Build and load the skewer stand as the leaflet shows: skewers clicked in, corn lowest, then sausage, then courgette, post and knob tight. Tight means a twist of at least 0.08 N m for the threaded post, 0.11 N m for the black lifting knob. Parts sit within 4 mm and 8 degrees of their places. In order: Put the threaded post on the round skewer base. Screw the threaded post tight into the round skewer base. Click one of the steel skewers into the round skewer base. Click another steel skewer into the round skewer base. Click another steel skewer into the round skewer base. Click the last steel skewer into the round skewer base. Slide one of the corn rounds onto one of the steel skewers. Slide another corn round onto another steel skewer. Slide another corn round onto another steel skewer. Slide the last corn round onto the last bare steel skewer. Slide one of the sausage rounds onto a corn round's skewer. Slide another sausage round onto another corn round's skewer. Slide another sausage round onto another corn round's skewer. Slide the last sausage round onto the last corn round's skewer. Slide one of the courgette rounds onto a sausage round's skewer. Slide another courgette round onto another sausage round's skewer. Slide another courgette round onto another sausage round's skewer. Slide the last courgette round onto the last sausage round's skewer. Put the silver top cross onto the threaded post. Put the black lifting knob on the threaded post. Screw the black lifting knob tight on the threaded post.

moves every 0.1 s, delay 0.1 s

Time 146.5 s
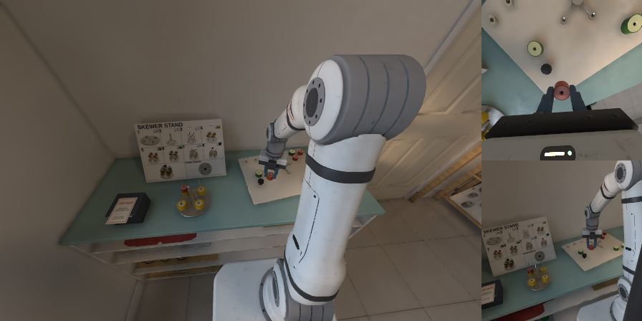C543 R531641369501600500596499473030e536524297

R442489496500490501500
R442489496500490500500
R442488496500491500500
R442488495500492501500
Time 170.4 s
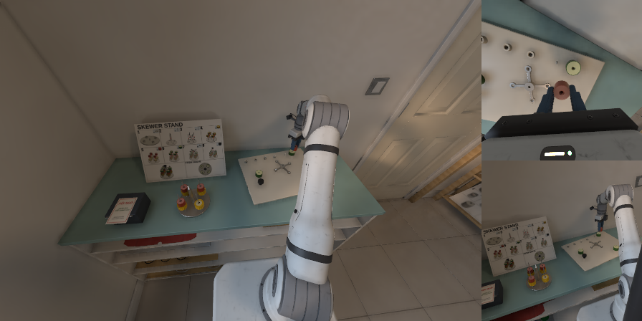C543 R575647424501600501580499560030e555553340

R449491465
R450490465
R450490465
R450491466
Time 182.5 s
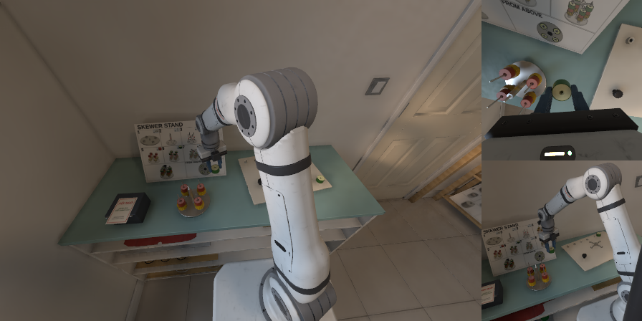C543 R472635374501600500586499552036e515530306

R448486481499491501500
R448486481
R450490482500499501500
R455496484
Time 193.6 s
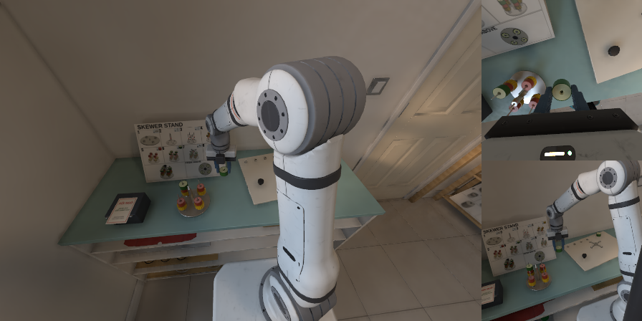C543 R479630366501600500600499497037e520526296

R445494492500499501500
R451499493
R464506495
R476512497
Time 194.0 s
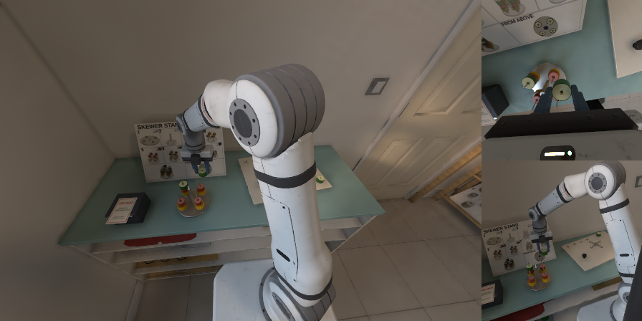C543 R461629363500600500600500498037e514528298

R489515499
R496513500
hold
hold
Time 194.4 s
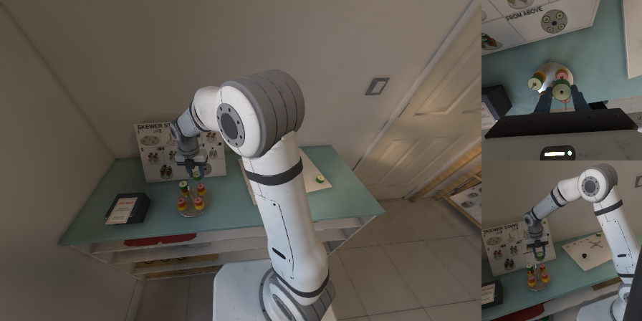C543 R457634363500600500600500498037e509530301

R500500500
hold
hold
R501506500
R501514500
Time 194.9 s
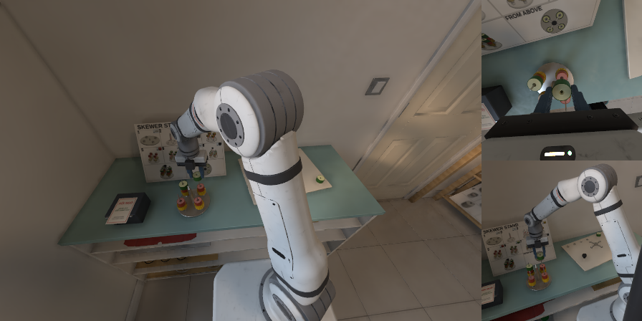C543 R457635363500600500600500498037e509530301

R501522500
R500526500
R500525500
R500522499
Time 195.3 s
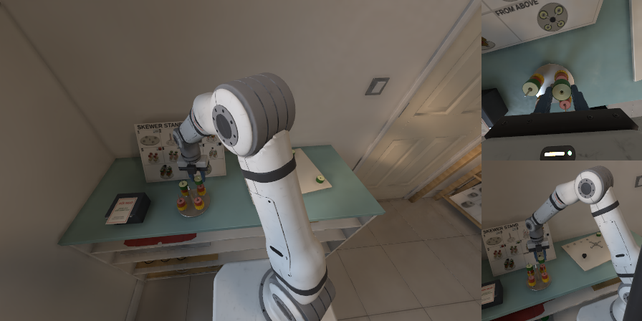C543 R457644363500600500600500498037e506533305

R500516499
R500510499
R500505500
hold
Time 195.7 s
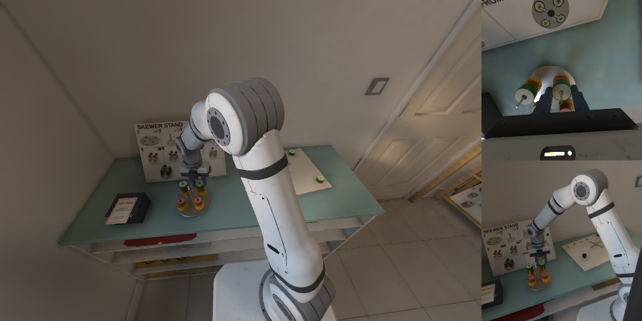C543 R457649363500600500600500498037e504534306

hold
R500500500500500500500
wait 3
R500500500500500500514
R500500500500500500513
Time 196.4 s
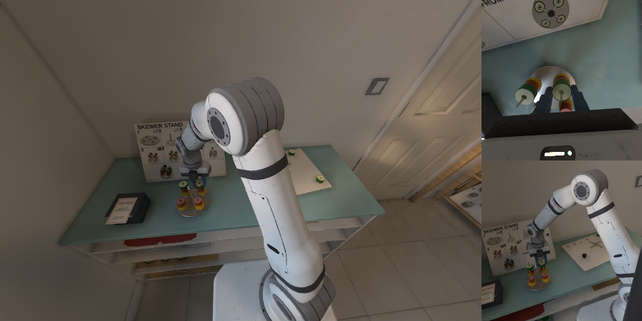C543 R457649363500600501600500498038e505534306

hold
hold
R500496500
R500487500
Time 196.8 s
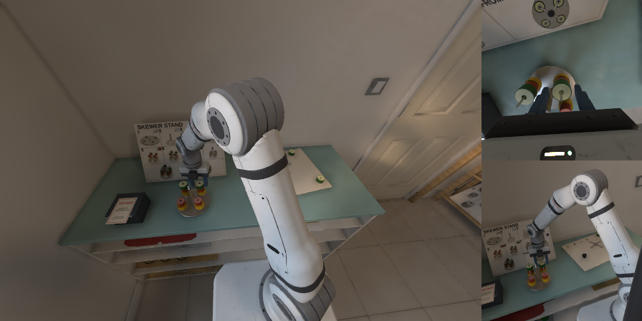C543 R457649363500600501600500498050e505534306

R502476500
R504465501500501500500
R512464502499502500512
R526475504499504500500
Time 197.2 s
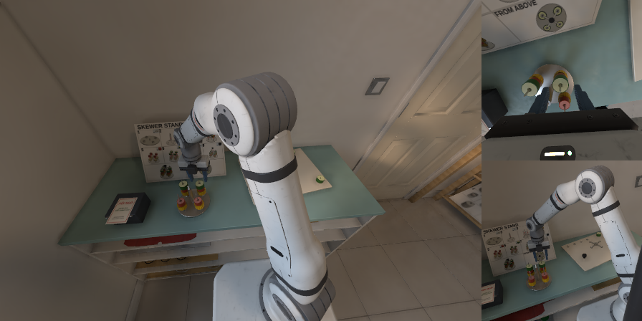C543 R458639363500600501600500497050e508531303

R541489506500505499500
R552499507500507499500
R557503508500508500500
R559504509500508500500
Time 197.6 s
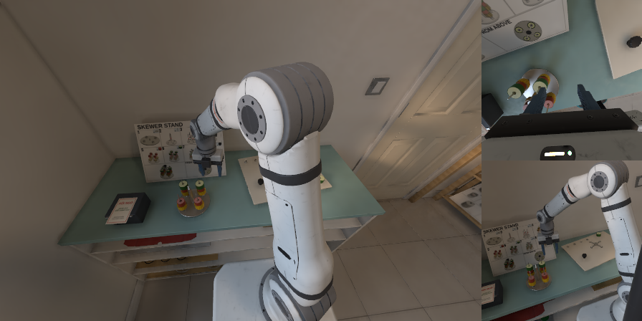C543 R475635365500600500599500489062e516527299

R560504509500508499500
R559504508500509499500
R560504508500510500500
R560504508500510500500
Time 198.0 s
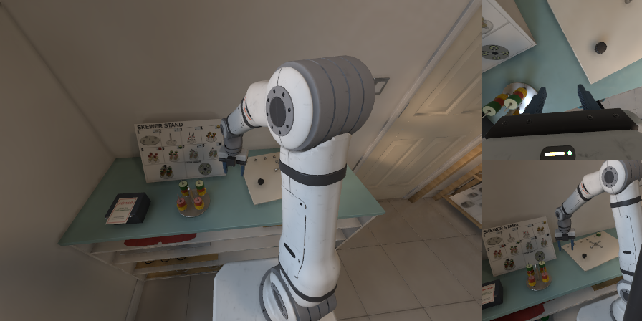C543 R502636369499600500597501475062e527525297

R560505509500510499500
R559505509500510499500
R559504509500510499500
R559504509500510499500
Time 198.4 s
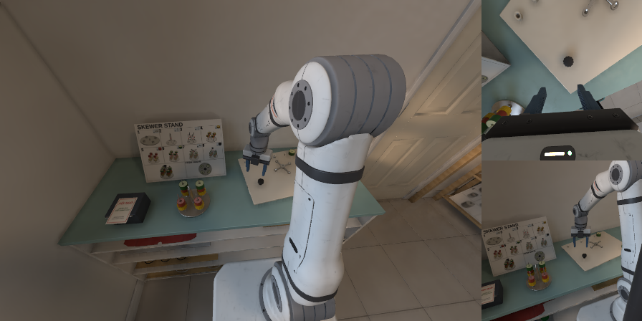C543 R523638372499600500593501464062e533525298

R559504510500510499500
R559505510500510499500
R559505510500509499500
R559505509500509499500
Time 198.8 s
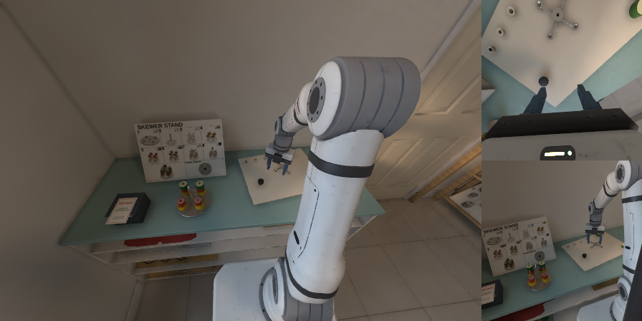C543 R547640376499600500587501451062e540526301

R559504509500509499500
R559504509501508499500
R559504509501507499500
R559505509500506499500
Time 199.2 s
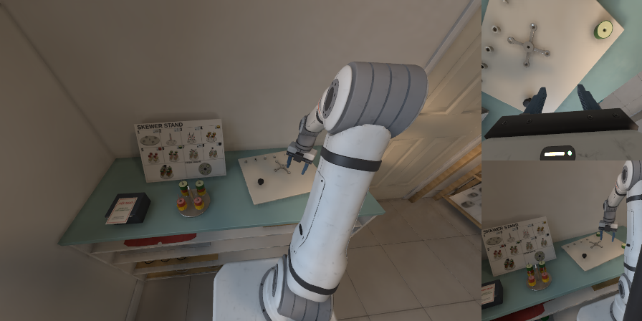C543 R570642379499600500581501441062e548528306

R559505509500505499500
R558506509
R555510509
R547520508
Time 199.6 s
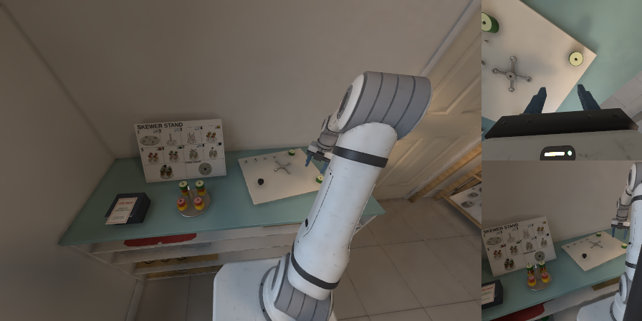C543 R597644383500600500577500437062e562535314

R535529506
R520532503
R508528502
R502521500
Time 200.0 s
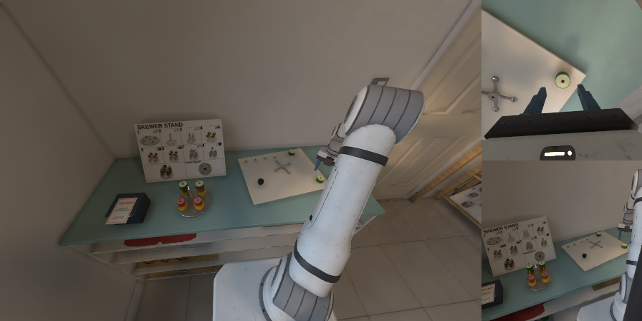C543 R606656385500600500578500437062e569541321

R501513500
R500506500500500500500
hold
hold
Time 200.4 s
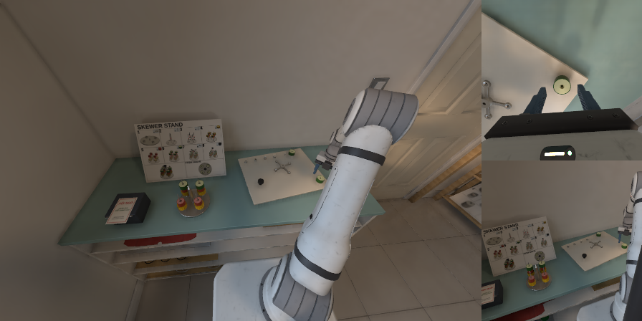C543 R607660385500600500578500437062e570543322

hold
R501506500500500500491
R501513500
R501515500
R501511500
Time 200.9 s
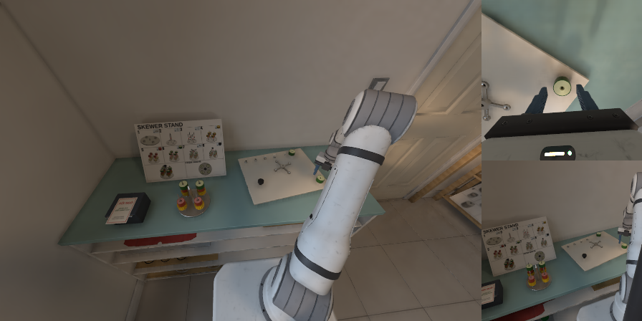C543 R607662385500600500578500437053e571544323

R501506500
hold
hold
R500499500500500500460
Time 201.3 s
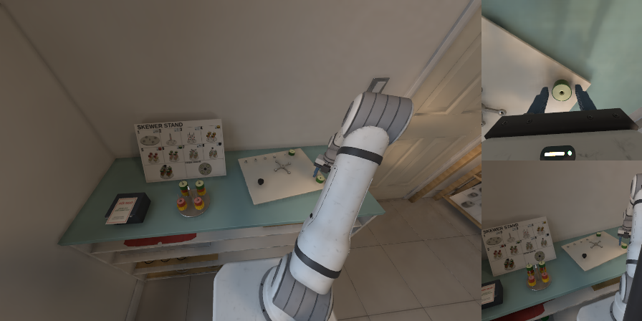C543 R607665385500600500578500437053e572545325

R500500500500500500460
R500500500500500500460
R500500499500500500460
R500500499500500500461
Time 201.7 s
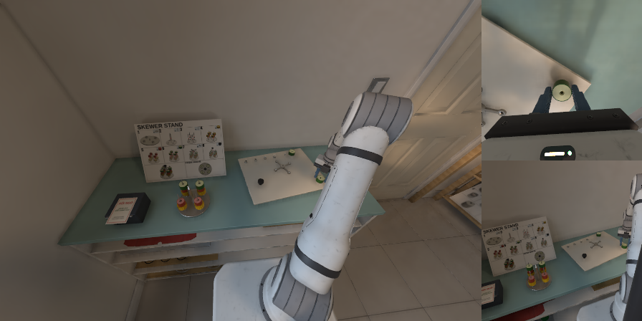C543 R607665385500600500578500437037e572545325

R500500500
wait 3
R500489500
R498477500
R492464498500499500500
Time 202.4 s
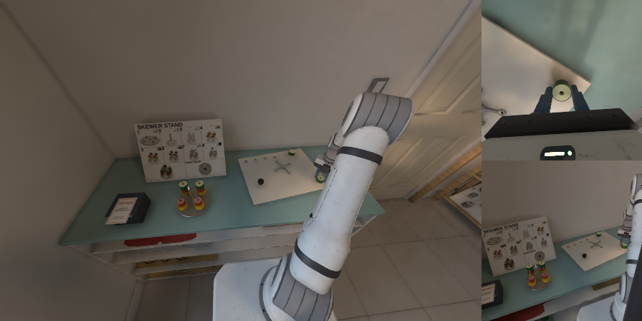C543 R607663385500600500578500437037e571544323

R482461495500498500500
R466467491500496500500
R452478488500495500500
R444487486500494500500
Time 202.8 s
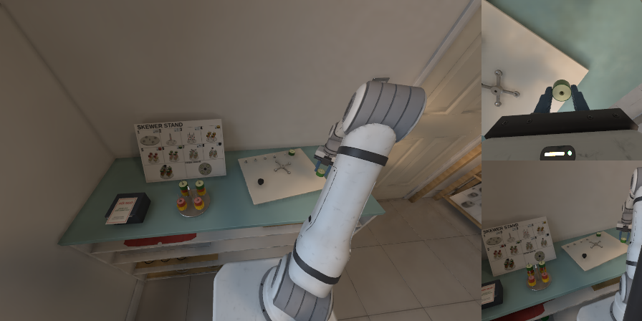C543 R600650383500600500579500439037e564537317

R443491486499493500500
R443492485499493501500
R443492484500493501500
R443492485500492501500
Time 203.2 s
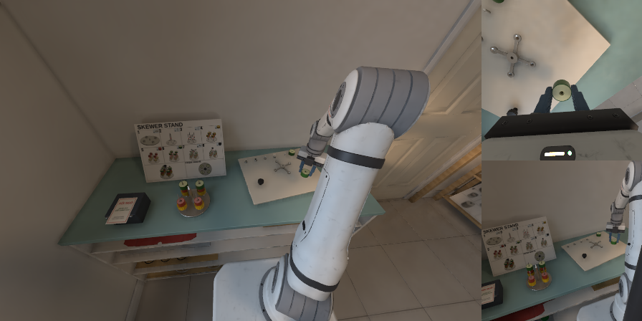C543 R577646377501600500584499446037e553530309

R442492486500492501500
R442492487500492501500
R443492487500491500500
R443492487500491500500
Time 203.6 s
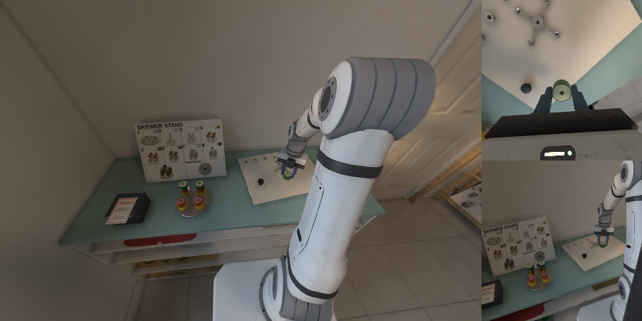C543 R551642371501600501590500457037e541525298

R443492487499491501500
R443492486499491501500
R442492486500491501500
R442491486500492501500
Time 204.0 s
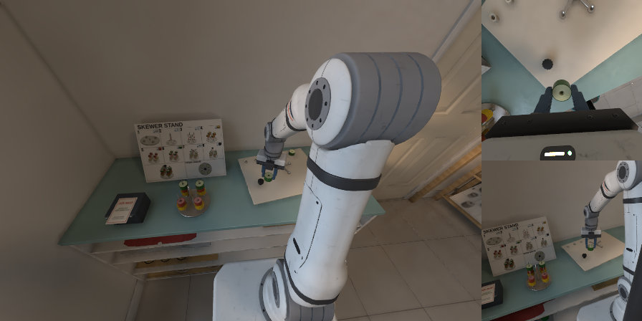C543 R529639365501600500595499469037e534523292

R443491486500492501500
R443491486500492501500
R442491486500492501500
R442492486499492501500
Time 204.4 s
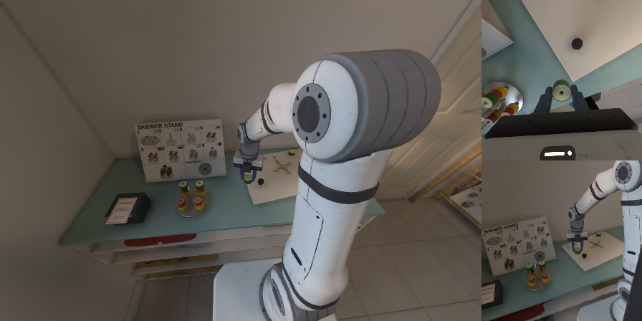C543 R506635360501600501598500480037e529522288

R442492486499492501500
R442492486499493501500
R441491486500493500500
R442491487500494500500
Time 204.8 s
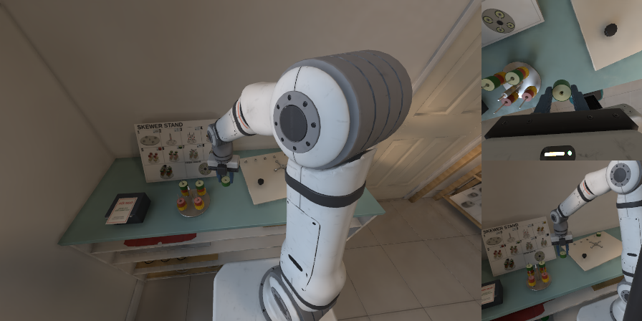C543 R485633354500600500599500489037e525523288

R442492487500494501500
R442493487500496501500
R442494486500497501500
R444496487
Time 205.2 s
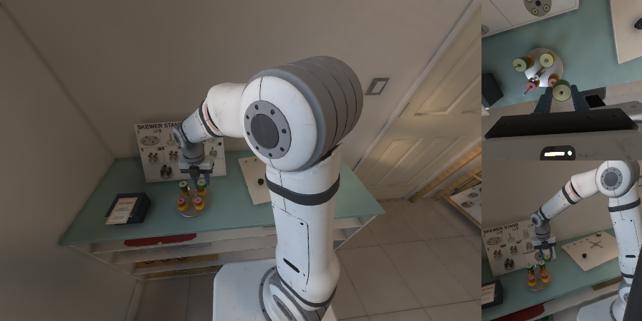C543 R462629349501600501600499497037e517524289

R449500488
R461507492
R475514495
R489515498
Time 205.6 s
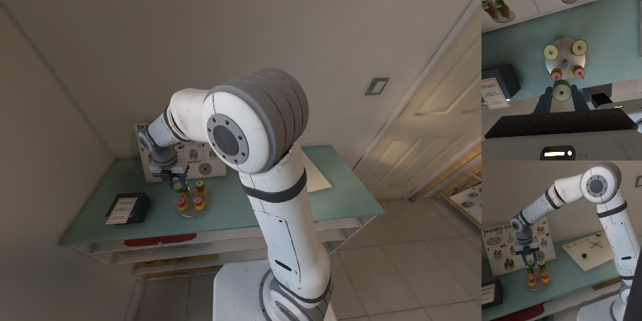C543 R442629344501600501600500499037e506528292

R497513500
R500507500
hold
R500500500
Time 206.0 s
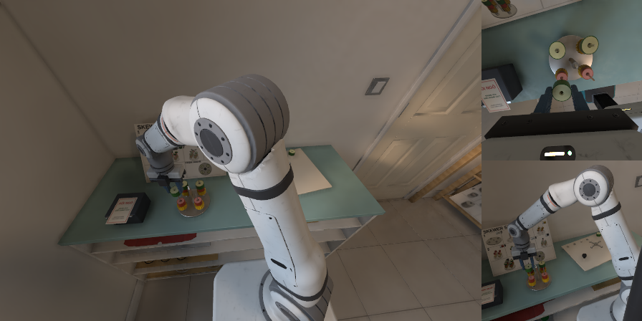C543 R439634344500600500600500498037e503530294

hold
hold
R501507501
R501514501
R501522501
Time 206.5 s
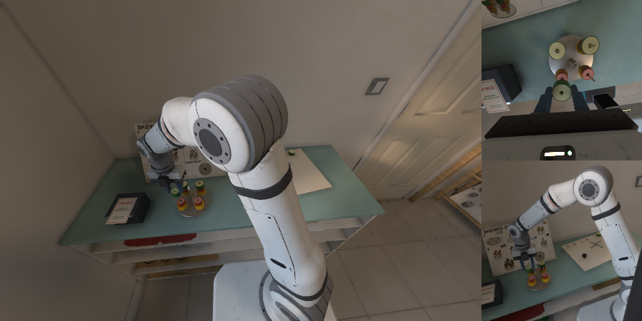C543 R440637344500600500600500498037e502530295

R500524501
R500524500
R500522500
R500516500
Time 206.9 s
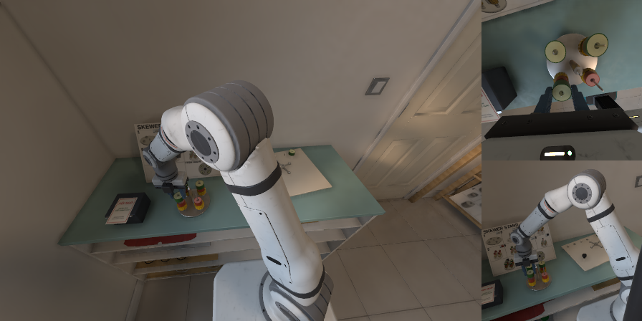C543 R440646344500600500600500498037e499532297

R500511500
hold
hold
R500500500
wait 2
